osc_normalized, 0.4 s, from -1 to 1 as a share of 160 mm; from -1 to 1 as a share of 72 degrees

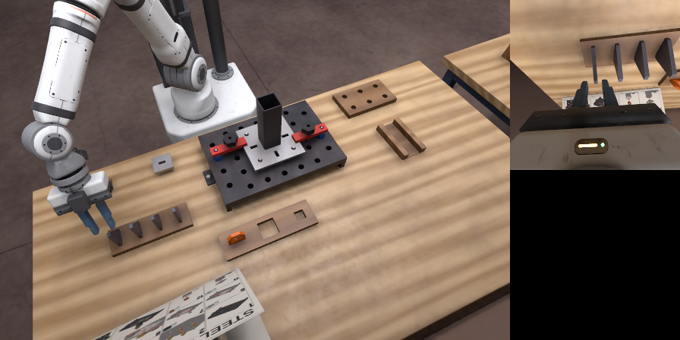R 504 -319 886, 42 0 -91, 1 100 0, 26. Base. Camera 909 -76 1522, -53 17 -83, 38 92 -5

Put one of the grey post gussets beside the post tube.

[-0.009, 0.009, -0.243, 0.000, 0.000, 0.000, 0.53, 0.000, 0.000, 0.000]
